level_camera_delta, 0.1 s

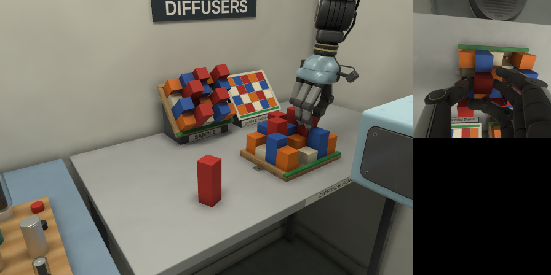R 291 300 823, -10 100 2, -82 -7 -56, 34, tips 0 -27 176, 30 37 178, 0 30 180, -30 -17 149. Base. Camera 1286, -1 40 92, 100 2 0

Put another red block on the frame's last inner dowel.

R500502500501500501485t500509498i500499500m500485496r500500499 B500500500
